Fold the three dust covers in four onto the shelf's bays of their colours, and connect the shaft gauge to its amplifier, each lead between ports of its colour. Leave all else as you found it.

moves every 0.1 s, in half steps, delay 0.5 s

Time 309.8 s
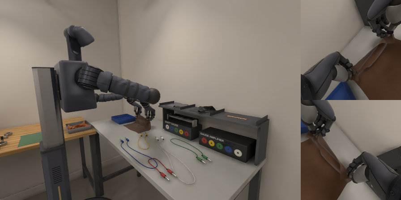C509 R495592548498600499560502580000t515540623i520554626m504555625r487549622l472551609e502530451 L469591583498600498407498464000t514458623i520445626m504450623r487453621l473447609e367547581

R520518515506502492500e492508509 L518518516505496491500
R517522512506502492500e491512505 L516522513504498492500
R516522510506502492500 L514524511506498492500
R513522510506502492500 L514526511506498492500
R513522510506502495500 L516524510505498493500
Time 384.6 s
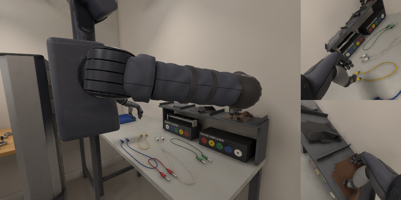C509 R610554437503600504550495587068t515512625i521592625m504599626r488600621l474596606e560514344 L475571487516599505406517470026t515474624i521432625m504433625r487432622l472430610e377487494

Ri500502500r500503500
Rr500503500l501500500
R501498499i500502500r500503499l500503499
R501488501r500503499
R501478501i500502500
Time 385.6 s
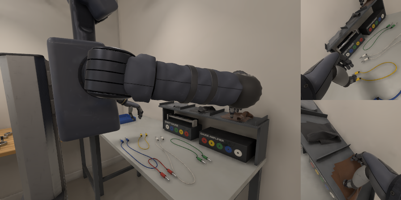C509 R610552438503600504550495587079t515511625i521598625m504611625r487611620l473600604e560513344 L475571487516599505406517470026t515474624i521432625m504433625r487432622l472430610e377487494

R477476498500488500500i500504499
R476480496500490500500i500505498
R482488499500492500500i500505498
Ri500504499
R499500499i500504499
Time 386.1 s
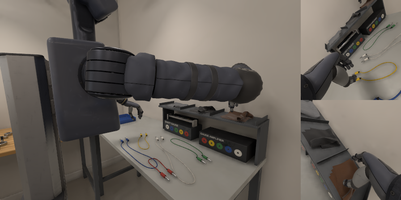C509 R608544437502600505544495590081t515511625i522602625m504611625r487611620l472604602e561510344 L475571487516599505406517470026t515474624i521432625m504433625r487432622l472430610e377487494

R500500500i500505498
hold
Ri500503499
hold
hold
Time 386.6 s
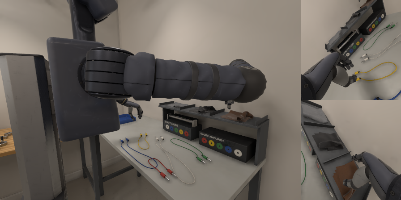C509 R605541437502600505538495592083t515511625i522607624m504611625r487611620l472604602e561509342 L475571487516599505406517470026t515474624i521432625m504433625r487432622l472430610e377487494

hold
R510500498500506500500t500501499i499491503m500490500r500491502l500497502
R518502495499514501500i499484503m500483500r500484502l500491505
R521504492499518501500r500485501
R518508492499518501500i500488500m500487500r500488500l500491504
R521510492497518500500i500490499m500487500r500488500l500491503
R521510492496520502500i500489500m500488500r500488500l500491502e499490504
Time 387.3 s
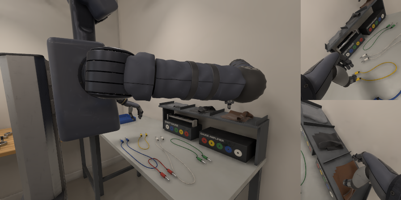C509 R605541437502600505539495592084t515511625i522610623m504611625r487611620l472604602e561509343 L475571487516599505406517470026t515474624i521432625m504433625r487432622l472430610e377487494

R520512491496522502500t500504500i500502500m500503500r500498500l500498501
R520512491497522503500t500510500i500502501m500505501r500502500
R517516491499520501500t500501500i500498500m500498500r500498500l501497500
R517520491499518499500t500506500i500491500m500492500
R515524490499518499500t501511498i500489499m500491499
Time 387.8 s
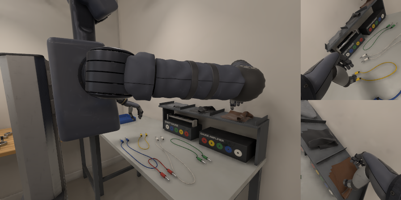C509 R610543435501600502554497584060t515512624i521587625m504586625r488587622l472589609e561508344 L475571487516599505406517470026t515474624i521432625m504433625r487432622l472430610e376487494

R512524490500516500500t500495500i500498500m500497500
R511520488500510500500
R512518487
R512516484
R511514483
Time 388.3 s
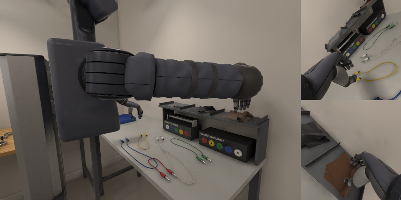C509 R615548433500600500569500573048t515519624i521581626m504583625r488583622l473584610e561508345 L475571487516599505406517470026t515474624i521432625m504433625r487432622l472430610e376487494

R511510483
R509508484
R512506484
R511504486
R507502490
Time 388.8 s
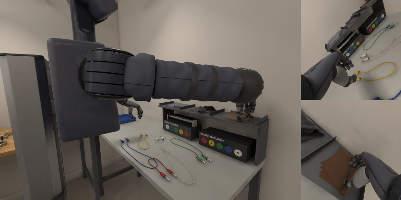C509 R618553429500600500573500568053t515513624i521581626m504581625r488582622l473584609e561511343 L475571487516599505406517470026t515474624i521432625m504433625r487432622l472430610e376487494

hold
R500500500
hold
R500496500
R500478500
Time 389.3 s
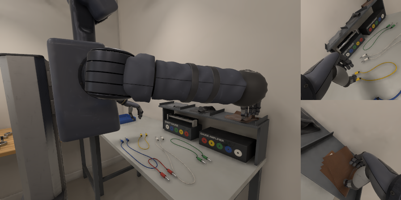C509 R621554426500600500573500568053t515513624i521581626m504581625r488582622l473584609e561511341 L475571487516599505406517470026t515474624i521432625m504433625r487432622l472430610e376487494

R499458499
R497454503
R496464507500502500500
R486476520e499480513
R475484532500502500500
R462486546500502500500
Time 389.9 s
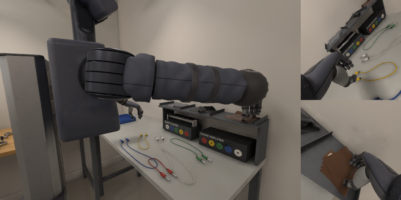C509 R621551425500600500573500569053t515513624i521581626m504581625r488582622l473584609e561510341 L475571487516599505406517470026t515474624i521432625m504433625r487432622l472430610e376487494

R452488554
R446488559500502500500
R447494562500504500500
R452498562
R459502558500502500500
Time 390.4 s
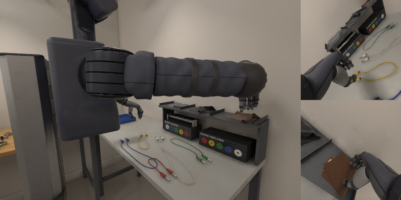C509 R618544430500600500574500567053t515512624i521581626m504581625r488582622l473584609e561506345 L475571487516599505406517470026t515474624i521432625m504433625r487432622l472430610e377487494

R462504555500502500500e486490547
R462504552500502500500
R462500552500502500500
R462500552500502500500
R465500549500502500500
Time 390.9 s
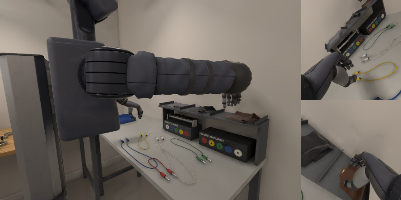C509 R604542446500600500575500566053t515512624i521581626m504581625r488582622l473584609e558505356 L475571487516599505406517470026t515474624i521432625m504433625r487432622l472430610e377487494

R466502545500502500500
R469502539
R473504535501502499500
R484504520
hold
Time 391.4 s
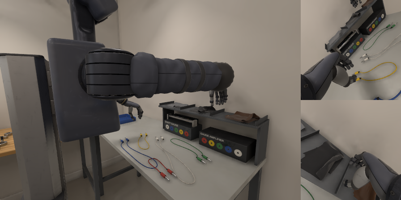C509 R594543461500600500577500564053t515512624i521581626m504581625r488582622l473584609e553503369 L475571487516599505406517470026t515474624i521432625m504433625r487432622l472430610e376487494

hold
hold
hold
hold
R492500512500498500500
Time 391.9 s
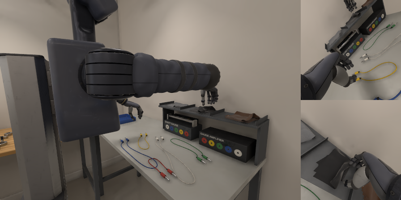C509 R587544469501600500578499563053t515512624i521581626m504581625r488582622l473584609e549503375 L475571487516599505406517470026t515474624i521432625m504433625r487432622l472430610e376487494

R484500520
R479502525500496500500
R481502523500496500500e488488519
R484504520500496500500e489482514
R485502516500496500500
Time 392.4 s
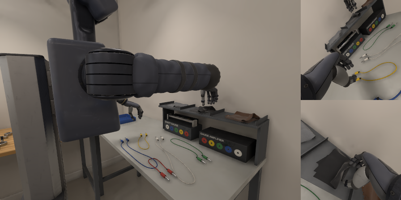C509 R588544469501600500578499563053t515512624i521581626m504581625r488582622l473584609e548504376 L475571487516599505406517470026t515474624i521432625m504433625r487432622l472430610e376487494

R488504513500496500500
R490508513500496500500
R493510510500496500500
R499514504
R503520497500498500500
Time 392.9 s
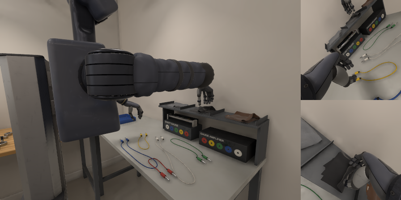C509 R583544475500600500575500566053t515512624i521581626m504581625r488582622l473584609e545501381 L475571487516599505406517470026t515474624i521432625m504433625r487432622l472430610e376487494

R503526494
R507524490
R511518486
R514514483
R514512483
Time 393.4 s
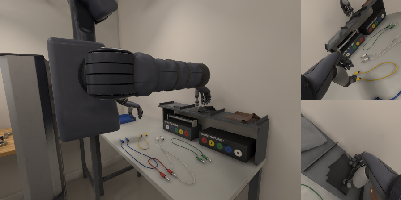C509 R581547478500600500573500568053t515512624i521581626m504581625r488582622l473584609e543503382 L475571487516599505406517470026t515474624i521432625m504433625r487432622l472430610e376487494

R514510483
R509510484
R509508484
R508506486
R505504491
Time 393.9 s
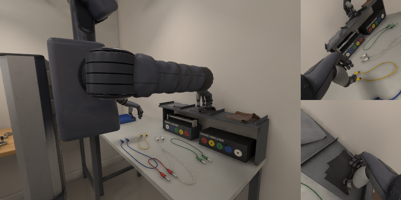C509 R583553474501600500573500568053t515512624i521581626m504581625r488582622l473584609e546506379 L475571487516599505406517470026t515474624i521432625m504433625r487432622l472430610e376487494

hold
hold
hold
R500484497
R501468496
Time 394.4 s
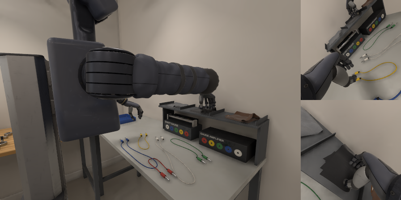C509 R586555471501600500573500569053t515512624i521581626m504581625r488582622l473584609e549508375 L475571487516599505406517470026t515474624i521432625m504433625r487432622l472430610e376487494

R503460497
R501464499
R496470493
R488476483
R484478471
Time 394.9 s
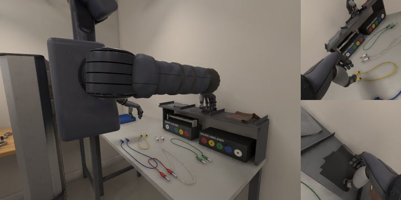C509 R586552470500600500573500568053t515512624i521581626m504581625r488582622l473584609e549506375 L475571487516599505406517470026t515474624i521432625m504433625r487432622l472430610e376487494

R478482462
R475488460
R475492465
R485498481
R494500495
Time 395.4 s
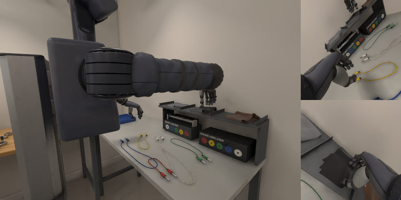C509 R584544467501600500573499568053t515512624i521581626m504581625r488582622l473584609e552503370 L475571488516599505406517470026t515474624i521432625m504433625r487432622l472430610e376487494

hold
hold
hold
Lt500504501i500495502m500504498r500501499
Lt499515503i498482503m501516486r501512493l502506498
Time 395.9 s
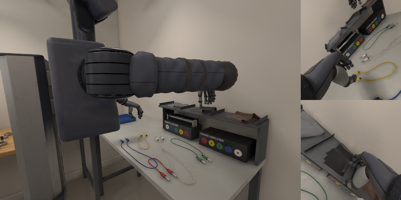C509 R580542460501600500573499568053t515512624i521581626m504581625r488582622l473584609e556503362 L475571487516599505406517470026t515474624i521432625m504433625r487432622l472430610e376487494

Lt500527501i496470500m501521470r502524476l506523487
Lt500530498i495470496m501517459r502526457l507531468
Lt501524497m501507467r502514455l505523459
Lm501502482r501504474l501507468
Lm501500493r500500492l500500485
Li500499500r500500498
